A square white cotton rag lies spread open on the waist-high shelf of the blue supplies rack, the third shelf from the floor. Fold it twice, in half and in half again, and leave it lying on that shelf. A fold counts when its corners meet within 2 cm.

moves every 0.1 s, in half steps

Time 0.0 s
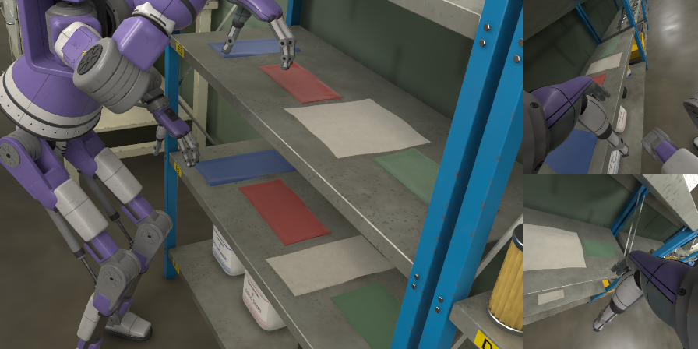C531 R501593518500600500596500470096t515488623i521606624m504606625r487607622e444593480 L450711623502600495412504548096t515512623i521394624m504394625r487393622e372631674

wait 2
Ri501500500r500489501
Ri502500500m501500500r500458494
Rm502500500r502437467
Rm502500500r503451448
Ri501500500r502480459
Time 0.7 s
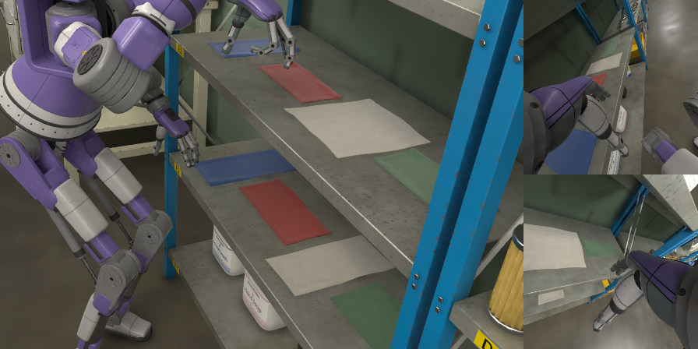C531 R501593518500600500596500470096t515488623i523606624m506606625r489542589e444593480 L450711623502600495413504548096t515512623i521394624m504394625r487393622e372631674

Rr501497481
Rr500499493
Rr500501495
hold
Li501500500r500511501
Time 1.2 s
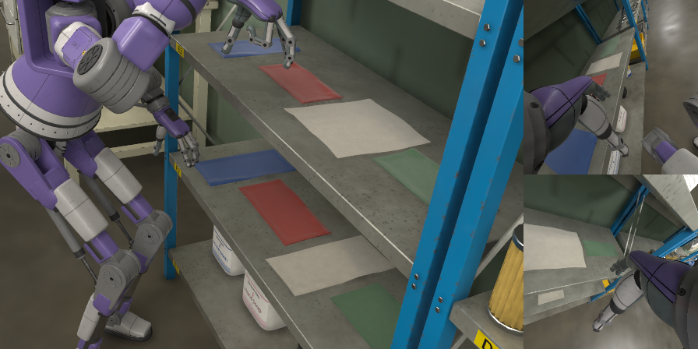C531 R501593518500600500596500470096t515488623i524605624m506606625r490540567e444594480 L450711623502600495412504548096t515512623i521394624m504394625r487393622e372631674

Li502500500m501500500r500542494
Li502500500m502500500r502563467
Lr503549448
Li501500500r502520459
Lr501503481
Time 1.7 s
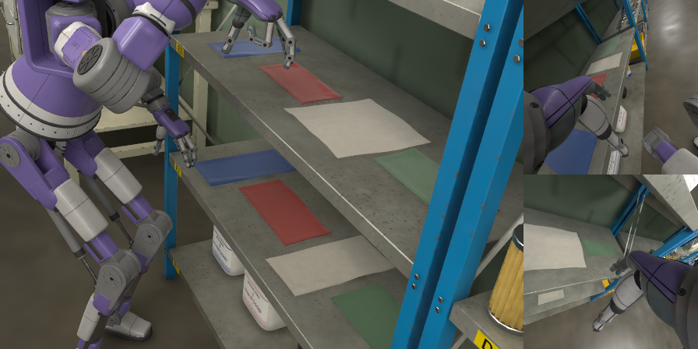C531 R501593518500600500596500470096t515488623i524605624m506606625r490541566e444594480 L450711623502600495412504548096t515512623i523394624m506394625r490460574e372631674

Lr500501493
Ri500498501 Li500502501r500499495
R502504494513506501500t500506501i500491501m500494500e484500491 L507500488496504499500t500494501i500509501m500506500
R505510487531512504500t500511501i500486501m500488500e464500482 L519502469490508498500t500489501i500514501m500512500e532534528
R506516479547520506500t500512501i500488500m500488500e453510477 L528502451486512499500t500488501i500512500m500512500e550552537
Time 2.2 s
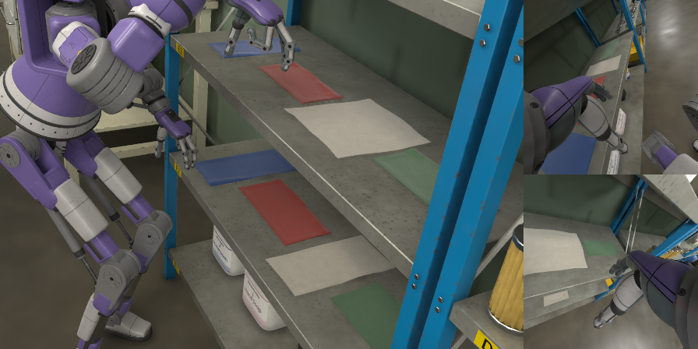C531 R502594518499599510594504467088t515494624i524595626m506600625r490541566e440593478 L452711619502600492414506550089t515506624i524404626m506400625r490459566e375634676

R508522475559524508500t500512500i500490500m500488500e454524480 L533502440484516498500t500487500i500510500m500512500
R507526477565526509500t500512500i500489500m500488500 L534500432484520498500t500488500i500511500m500512500
R506528479569528510500t500513500i500489500m500488500 L535498423484522498500t500487500i500511500m500512500
R504526480568528512500t500512500i500489500m500488500 L536496420484524496500t500488500i500511500m500512500
R503524482568528514500t500511500i500495500m500488500 L531494422486526497500t500489500i500505500m500512500
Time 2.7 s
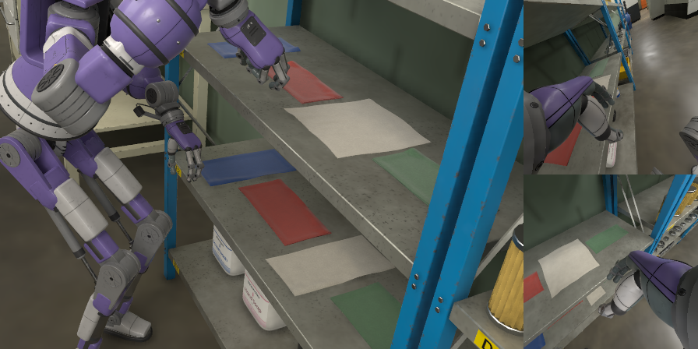C531 R503599514501577564583535456050t515514624i524578626m506580625r490541566e428602474 L460711600502597478424516564050t515486624i524422626m506420625r490459566e392651680

R501524486567528516500t500508500i500494500m500495500 L529492421489526496500t500492500i500506500m500505500
R501522487566528518500t500502500m500496500 L527492420491528494500t500498500m500504500
R501518487568528518500t500499500i500499500m500499500 L527492420496530494500t500502500i500501500m500501500
R502516490566528518500t500507499i500496499m500494499r500500499 L527490422499530493500t500493499i500504499m500506499r500500499
R502516490567528520500t500502500i500499500m500499500r500499500 L528488423503528493500t500498500i500501500m500501500r500501500
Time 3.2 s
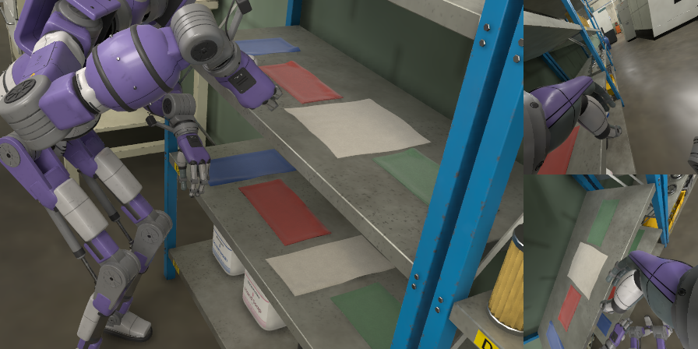C531 R504603512514527595565570470036t515521624i524572625m506572625r490541566e414609472 L467709579500596472444523580036t515479624i524428625m506428625r490459566e413667674

R504514489565526521500t500506499i500496499m500497499r500500499 L527486427506528491500t500494499i500504499m500503499r500500499
R505514487565528521500t500498500i500501500m500502500r500500501 L530484426509528488500t500502500i500499500m500498500r500500501
R508512486564530523500 L531482426512526485500
R508512486564530523500e455486499 L536474426515522484500e581528427
R510514485563530525500 L540468427516518483500e599520430
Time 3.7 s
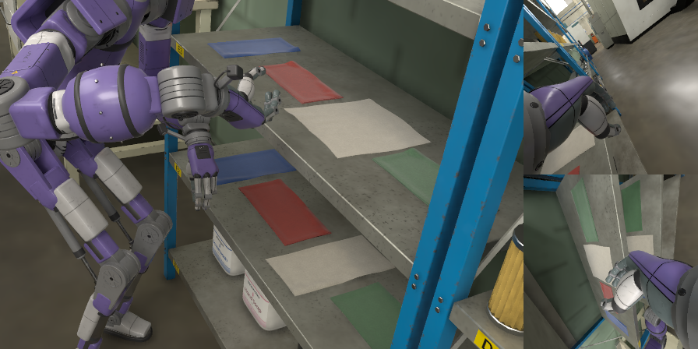C531 R506604509539476589546589504034t515522624i524571625m506572625r490540567e402609472 L475704560506598481467520592035t515478624i524429625m506428625r490460567e433677656

R512516481561530524500r500500499 L542462433517512483500r500500499e614508436
R512520481561530526500 L545456436518506481500e616494430
R512522481559530526500 L544448442517498485500e586488420
R512524485559532526500 L545442447516490487500
R511522489554530526500 L539442455514482493500
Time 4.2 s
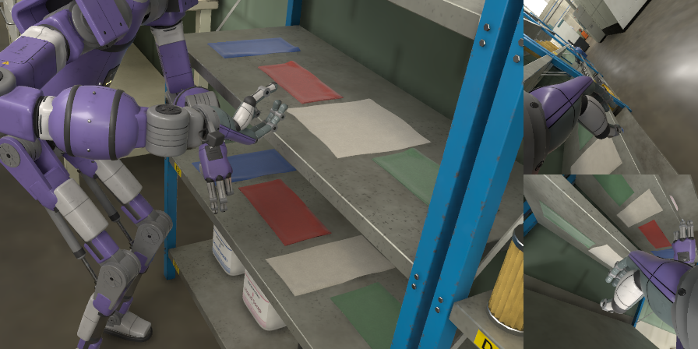C531 R511608502568447551533584542035t515522624i524571625m506572625r490540566e395605473 L487692544519598497471509595035t515478624i524428625m506428625r490460566e456676636

R510520497550528526500 L534444464510478497500e543476425
R507514505543524521500 L529450475507476503500e554472446
R505506515536518517500 L523458485505476504500e552472461
R501500513524512510500 L512474492503482503500e532482474
R501500498496498499500 L500500500500500500500
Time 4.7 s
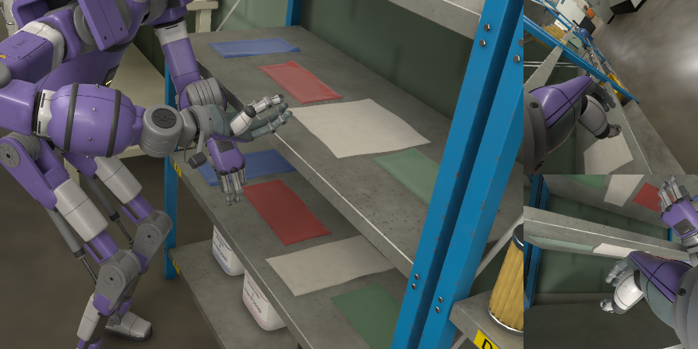C531 R513610502583448517531570565035t515522624i524571625m506572625r490540566e392602473 L492683539519598505457504590035t515478624i524428625m506428625r490460566e465671623

hold
R500502494 L501500498
hold
hold
R516516461494524509500 L470504533500484500500e498506527
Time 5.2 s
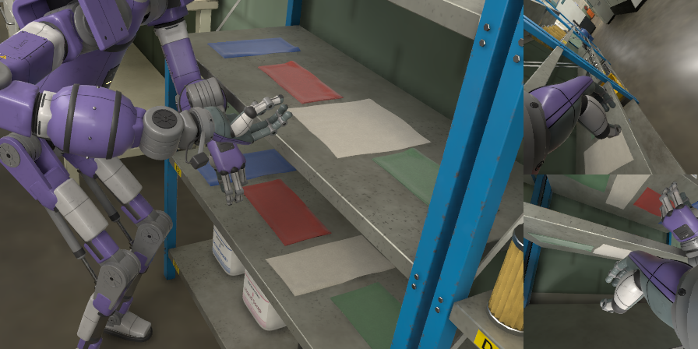C531 R513611502582447522530573562035t515522624i524571625m506572625r490540566e393603473 L492682539519598505457504590035t515478624i524428625m506428625r490460566e465671623

R528532425490546515500 L443508563500472500500e480518546
R500498506500498500500 L502498501500500500500
hold
hold
R500500500
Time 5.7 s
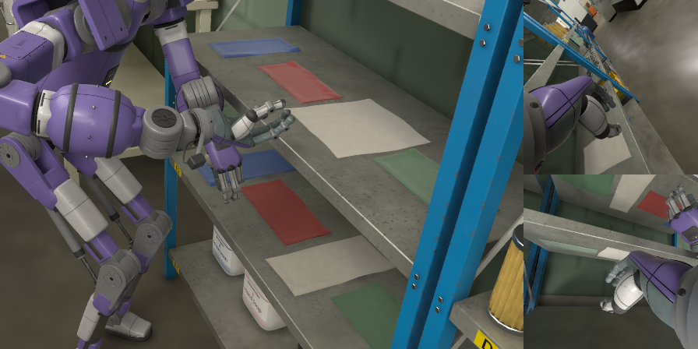C531 R514612499584449518532574559035t515522624i524571625m506572625r490540566e393602473 L490682540519598506455504589035t515478624i524428625m506428625r490460566e464672624

hold
hold
L499504502499500502500
L499514508499498504500
L496532516497498507500e474514522
L492550527497498514500e455520532
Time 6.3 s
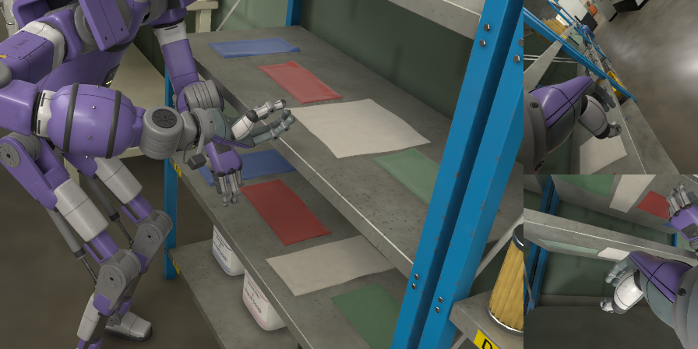C531 R514612499584449519532574559035t515522624i524571625m506572625r490540566e392602473 L490687542515599504454503589035t515478624i524428625m506428625r490460566e462673626

L486566540495496517500e441524545
L482582555494492519500e427526559
L475592568494490519500e415522567
L469596578496490520500e407514571
L463596588497490518500e404504574
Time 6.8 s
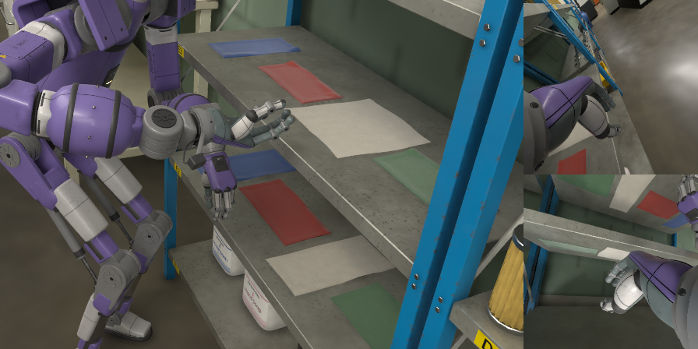C531 R514612499584449519532574559035t515522624i524571625m506572625r490540566e392602473 L483710559496600501447497585035t515478624i524428625m506428625r490460566e443679642

L457594597500488515500e403494576
L452584599502488512500e407484571
L452572595503490510500e417478564
L454560587504492506500e428476555
L462546573505494504500e444476544
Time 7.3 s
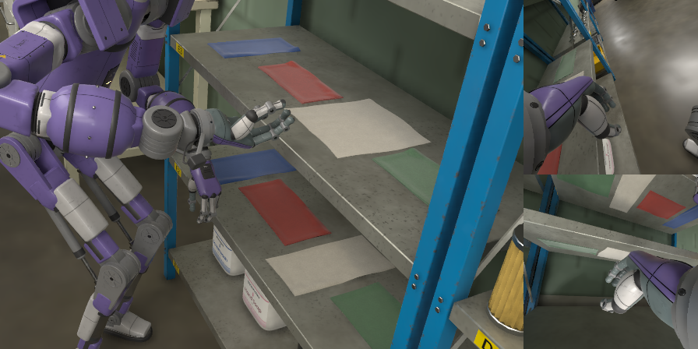C531 R514612499584449519532574559035t515522624i524571625m506572625r490540566e392602473 L471729584487599502441491580035t515478624i524428625m506428625r490460566e421674661

L472530555503496503500e460480531
L482518534503496503500
L492506514502498501500
hold
L500500500
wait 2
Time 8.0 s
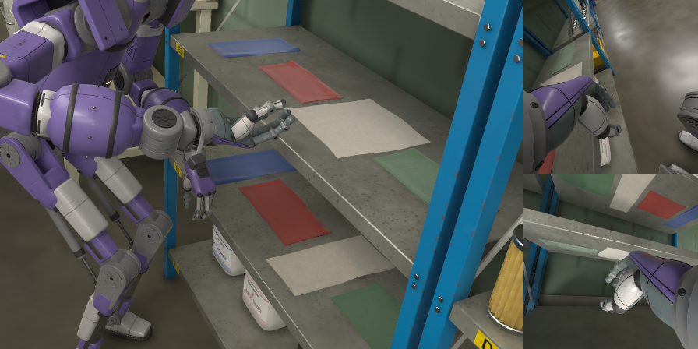C531 R514612499584449519532574559035t515522624i524571625m506572625r490540566e392602473 L468732590486599503439489579035t515478624i524428625m506428625r490460566e415671665

R500492500 L503494499
R500480500501500498500e500486500 L503482499e506486502
R499466502e497476501 L504468500501500498500e507470505
R499452502e497468501 L504456500e507460505
R500450500500500500500e497466503 L500450500e505460504
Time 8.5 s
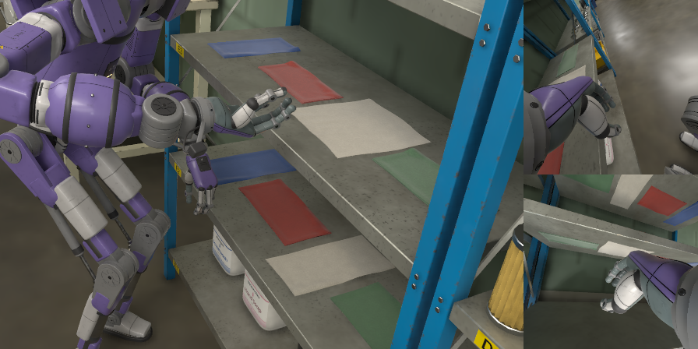C531 R514605499584448518533574559035t515522624i524571625m506572625r490540566e392598473 L469726590487599503439489579035t515478624i524428625m506428625r490460566e416667666

R498440499e497464503 L501444498e502458505
R498446499e497466503 L503448499e503458503
R500456500500500500500e497470503 L503454499498500499500e503458503
R500452500e499470504 L502456501e503456503
R499454502e497470503 L502456501e505456504
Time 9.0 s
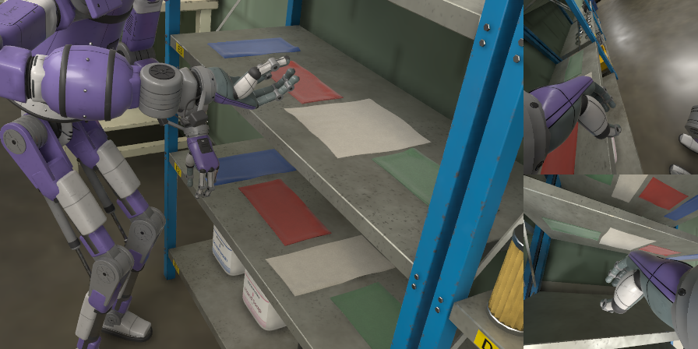C531 R514591499583447519534573559035t515522624i524571625m506572625r490540566e391589474 L470712590487599503439490579035t515478624i524428625m506428625r490460566e417655667

R499456502e499472504 L502456501501500498500e506456502
R500454500498500499500e498472506 L501456498e504456501
R498458499e498472506 L501458498e504456501
R498458499e498474506 L500458500e504456501
R500460500e499476508 L499458502e503458503
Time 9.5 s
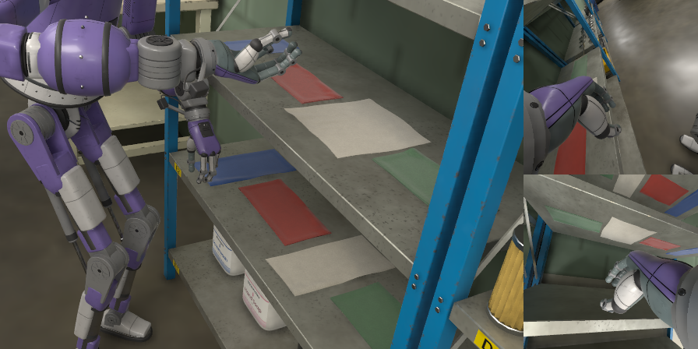C531 R514579499583447519534574558035t515522624i524571625m506572625r490540566e391582475 L470701590488599503439490579035t515478624i524428625m506428625r490460566e418644667

R500460500e499476508 L497460501e503458503
R502470501501500503500e500480511 L496468500501500503500e503460503
R502480501e501486513 L495474502e504460501
R503494499501500503500e504496512 L492486503501500503500e501470503
R504508500500500504500e503504508 L490500503500500504500
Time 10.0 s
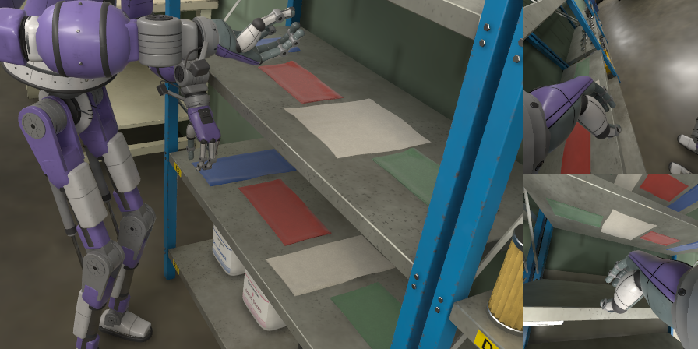C531 R514572499583447519533574559035t515522624i524571625m506572625r490540566e391578478 L469693590487599503439490578035t515478624i524428625m506428625r490460566e418634668

L493504501
hold
R498494499
hold
R506506507504504500500 L501490496501502498500
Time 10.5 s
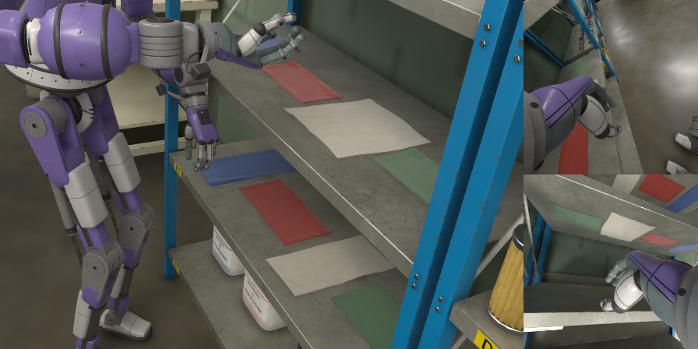C531 R514574499584449519532574559035t515522624i524571625m506572625r490540566e391578478 L468694590485599503439488578035t515478624i524428625m506428625r490460566e418633668

R522526526517512500500 L498474488499510497500
R535548546529522503500 L497456481499516497500
R543564560536530506500 L498444478500520496500
R542572566539534509500 L498434478498522495500
R538572567539536511500 L499428480496522494500
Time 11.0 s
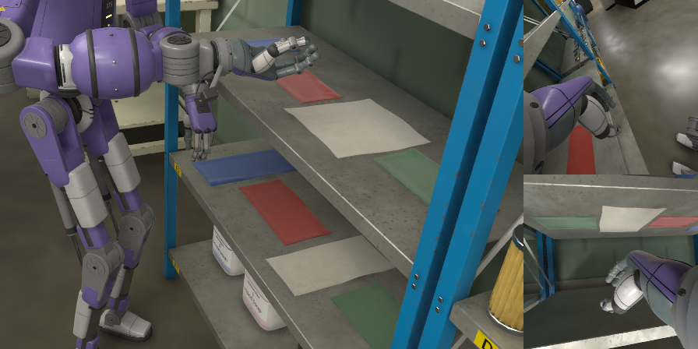C531 R523586509586451488543559568035t515522624i524571625m506572625r490540566e399592483 L467682586490599504450491586035t515478624i524428625m506428625r490460566e423634669

R536572566541536516500 L501420481496522494500
R539572565544534524500 L505416483496520494500
R542566556549526528500 L510416485495518496500
R542560545556514533500 L512416485495514496500
R539552533559506534500 L519418486497508497500
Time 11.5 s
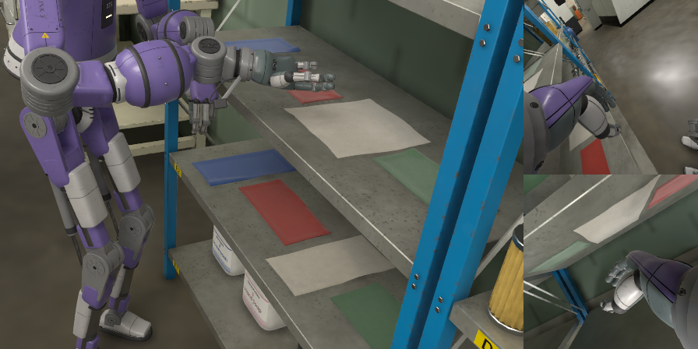C531 R534606523586482452551538577035t515522624i524571625m506572625r490540566e415605494 L469661582495600501465497594035t515478624i524428625m506428625r490460566e433633667

R535544527564502534500 L523416485497500497500
R528540522564500534500 L529420486496492499500
R522536521563500536500 L536426486497482501500
R517534522561502537500e534480501 L540436486499474502500
R515534523557506540500 L542448487499470502500e540496453
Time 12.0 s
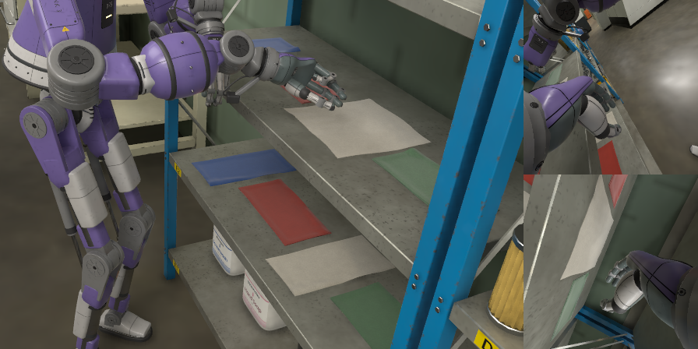C531 R541619529582537455546504589035t515522624i524571625m506572625r490540566e426601496 L477641578496600499456500590035t515478624i524428625m506428625r490460566e444634656

R516534526556510544500 L545458490499466502500e546490466
R519528529552514547500 L546466492499464502500e549484479
R523534535550518552500 L549472496499460502500e547484484
R531528540546522553500 L551478497497460501500e545482490
R535526546539526552500 L549484500498462499500e539482494
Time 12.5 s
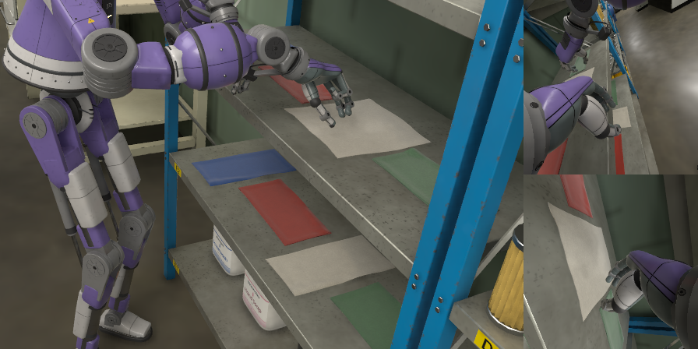C531 R546629538550583475561487578035t515522624i524571625m506572625r490540566e440597503 L489632575495600496428499570035t515478624i524428625m506428625r490460566e455630650

R535526553536532551500 L549490507499462497500e525488491
R530526555534534546500 L548494510501462496500e514494486
R520530547528532539500 L542502514501466496500
R512528539523532533500 L536508518504470495500
R505526530518528524500 L527516524509476495500
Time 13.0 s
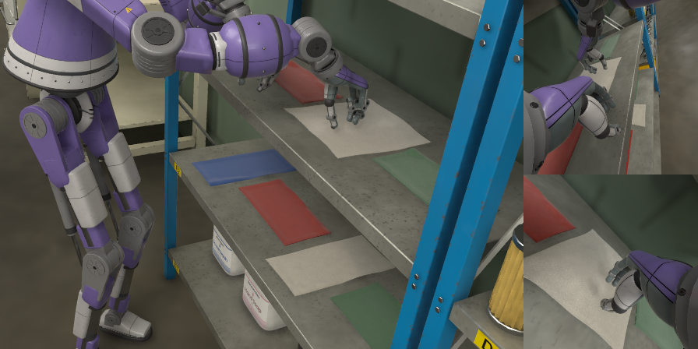C531 R551638551509599494584496553035t515522624i524571625m506572625r490540566e456593521 L501632578499600496410501544035t515478624i524428625m506428625r490460566e459628648

R503518520513520516500 L518516520510482496500
R499508508505510509500 L508508512
R499502502501504503500
L500500500
hold
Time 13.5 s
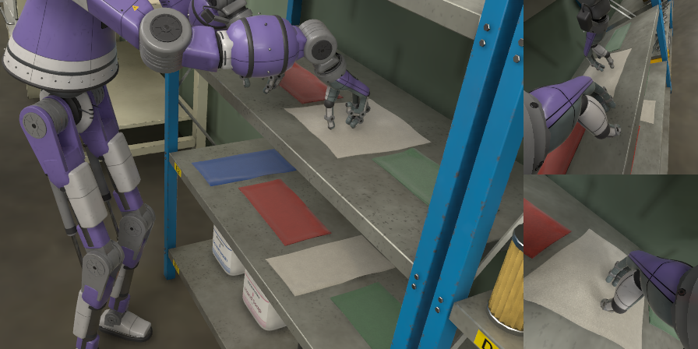C531 R551640554500600500590500545035t515522624i524571625m506572625r490540566e459593524 L504634581501600500407501536035t515478624i524428625m506428625r490460566e459628648

R499504502
R494514509
R492520514
R494514510
R497512503
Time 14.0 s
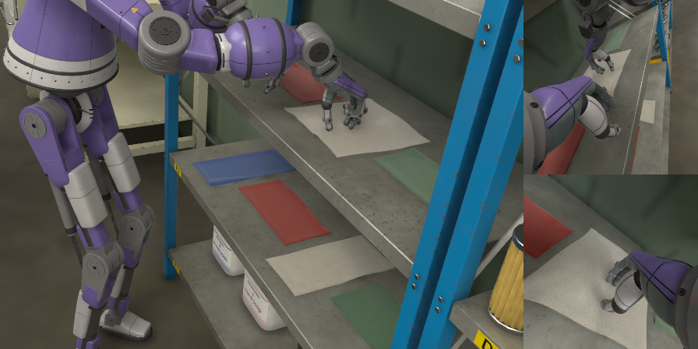C531 R550642556501600500589499545035t514522624i524571625m506572625r490540566e458594525 L504634581501600500407501536035t515478624i524428625m506428625r490460566e459628648

hold
R498510499i500501500
Rt501504500i500499500m500499500
R494508498t502508499i500497499m500496499r500500497
R486508492t502511498i500495499m500495499
R475508486t501507499i500496500r500500497
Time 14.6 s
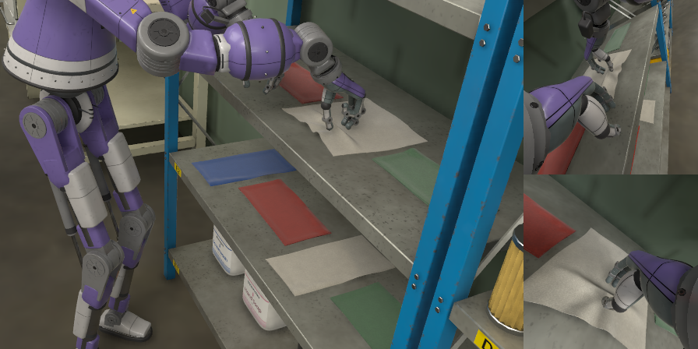C531 R549642556501600500589499545025t515529623i523568624m506569624r490540563e457595524 L504634581501600500407501536035t515478624i524428625m506428625r490460566e459628648

R465506480t500501500m500499500r500500497
R456506474t500497501i500500501
R453508473m500500501r500501497
R453508473t500497501r500501499
R454508475r500501501
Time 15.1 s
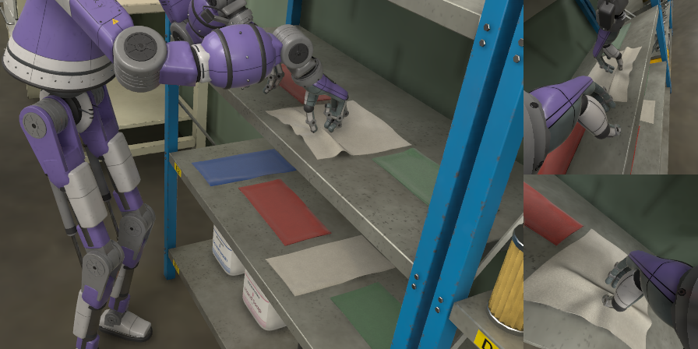C531 R539642550502600500589498545023t515529623i523567625m506567625r490541559e448599513 L504634581501600500407501536035t515478624i524428625m506428625r490460566e459628648

R458510477r500500502
R465510480t500498501r500499502
R474510485r500499502
Rt500497501r500500502
R495510496r500500502
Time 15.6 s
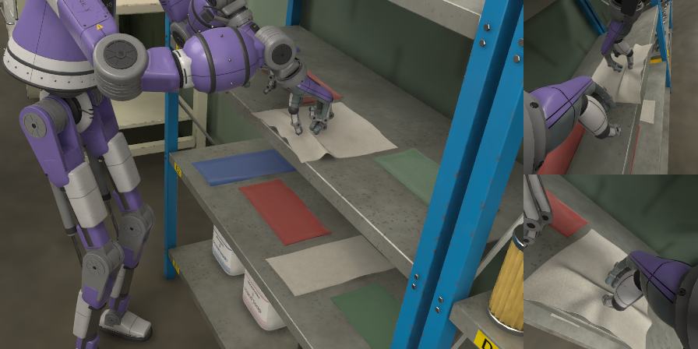C531 R531642547501600500589499545023t515530623i523567625m506567625r490541563e441601508 L504634581501600500407501536035t515478624i524428625m506428625r490460566e459628648

hold
R497510497
R500500500500500500500r500500501
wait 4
R501504498t500498500i500501500m500501500
R499508497t500494500i500505500m500506500r500500501
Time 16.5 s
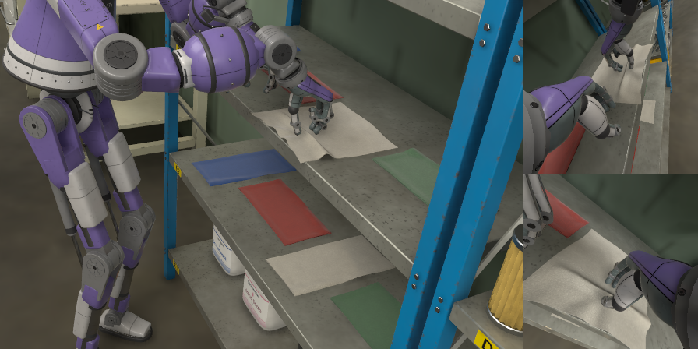C531 R532642547501600500589499545025t516527624i523567625m506567625r490541565e441601508 L504634581501600500407501536035t515478624i524428625m506428625r490460566e459628648

R497510497499498502500t499489500i500510500m500510500
Rt499488500i500511500m500510500
Rt500488501i500509501
R498508499t500489501i501508501m500505501
Rt500489501i501508501m500504501
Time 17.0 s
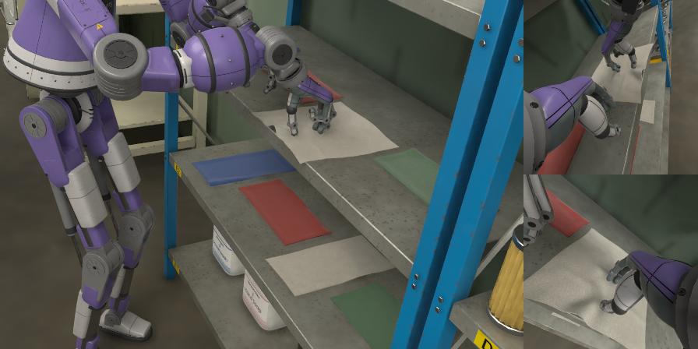C531 R531642547501600500589499545043t515519624i523576625m506578625r490541566e441601508 L504634581501600500407501536035t515478624i524428625m506428625r490460566e459628648

Rt500490501i501508500
Rt500490501
Rt500490500i501506500
Ri501500500m500502500
Rt500498500i499500500m500501500
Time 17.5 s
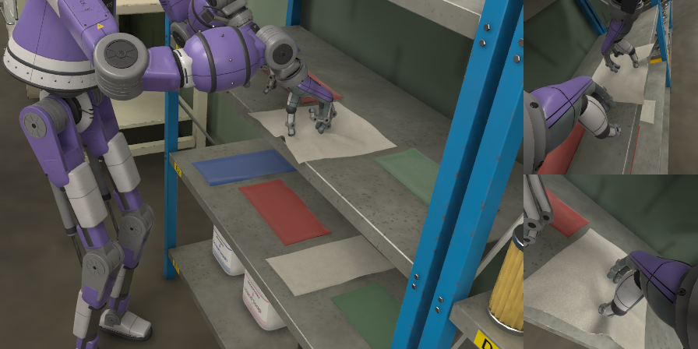C531 R531642547501600500589499545054t515512624i524583625m506579625r490541566e442601508 L504634581501600500407501536035t515478624i524428625m506428625r490460566e459628648

R498506499t501510500i499496500m500497500r500500499
Rt501519498i499492500m500492499r500500497
Rt502525496i499488499m500489498
Rt501517497r500500497
R505496493t502519494i499486498m500488497r500500497 L512500498500490500500e510494497
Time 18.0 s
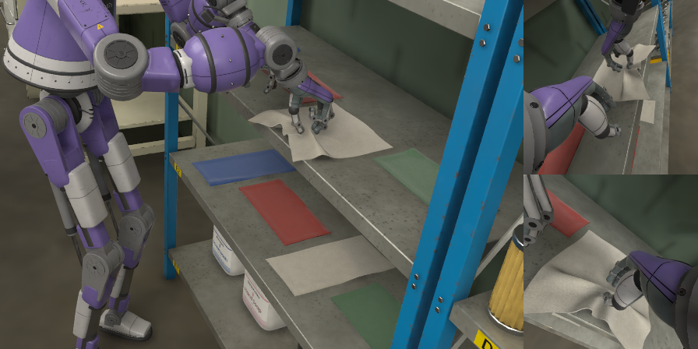C531 R531642547501600500589499545018t516536621i523572624m506568623r490541562e442601508 L504634581501600500407501536035t515478624i524428625m506428625r490460566e459628648

R514480486499500502500t501512496 L527500496499472502500e527486487
R530470478t500503500i500494500m500495500r500501497 L542500493499458502500e535480477
R544476470499500502500t498477506i501508502m500510504r500500506 L548502493499454502500e537478472
R550484466r500499506 L548502493500456500500e529480466
R534494479 L532502495500472500500
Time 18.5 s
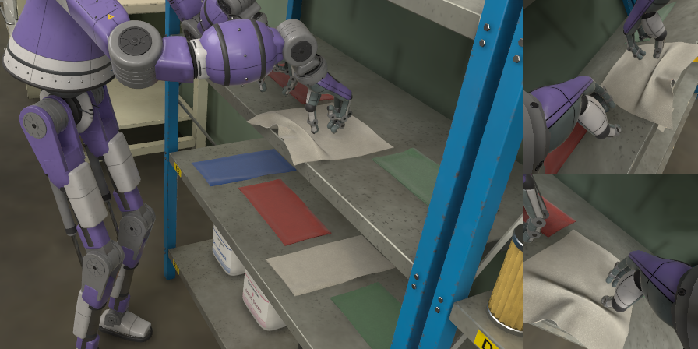C531 R541637540499600500589501545031t515525624i523571625m506570625r490540565e448595510 L515634579499600500400499500035t515478624i524428625m506428625r490460566e467624642

R512498492
hold
R500500500 L500500500500500500500
L500500500
hold
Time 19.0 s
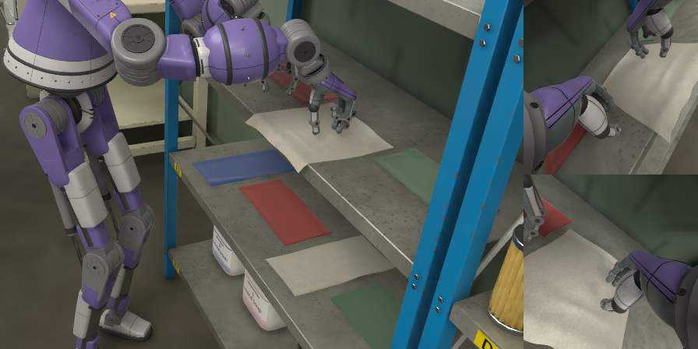C531 R541637539499600500589501545035t515522624i523572625m506571625r490540566e449594511 L515634579499600500400499499035t515478624i524428625m506428625r490460566e467623640

hold
R497500501
hold
hold
R503502499 L503502499500498500500
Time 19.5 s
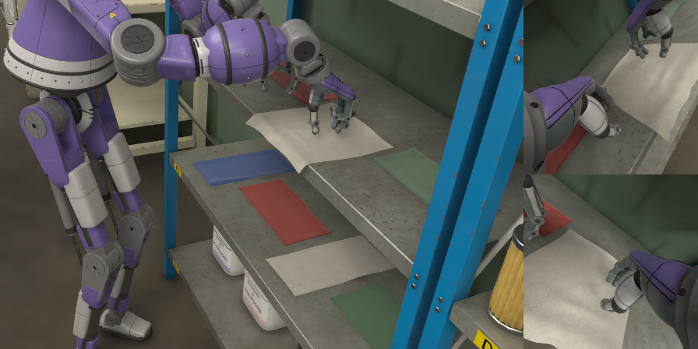C531 R541637539499600500589501545035t515522624i523572625m506571625r490540566e449594511 L515634579499600500400499499035t515478624i524428625m506428625r490460566e467623640

R510502491 L512506492500486500500
R518504481500498500500 L523508485500474500500
R526506474 L528512483500468500500
R528506472501498498500 L531512482501466498500
R525504475501498498500 L530512484501468498500
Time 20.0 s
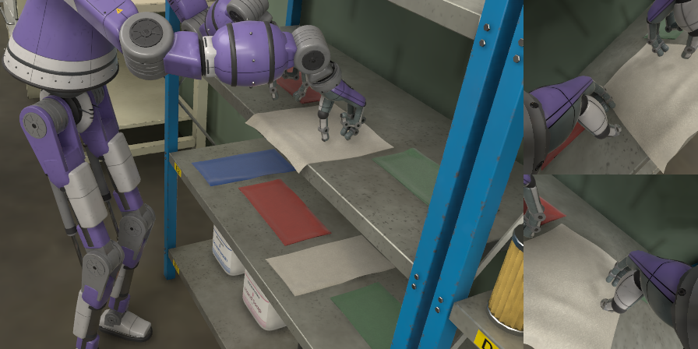C531 R546638534500600500588500547035t515522624i523572625m506571625r490540566e453592514 L522636575500600500403500474035t515478624i524428625m506428625r490460566e468621632

R522504477 L530512484501468498500
R521504480 L529512481500468500500e517476464
R517504483500498500500 L528510483500468500500e525470469
R510502491 L519506490501480498500e517480483
hold
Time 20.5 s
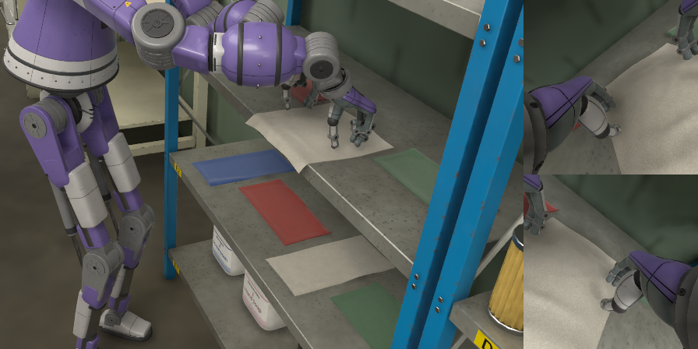C531 R550639530500600500588500548035t515522624i523572625m506571625r490540566e457588518 L528639571500600501412500452035t515478624i524428625m506428625r490460566e472615623

hold
hold
R500504500 L500502500
R502514501 L502512501
R504522501 L502522501497498501500
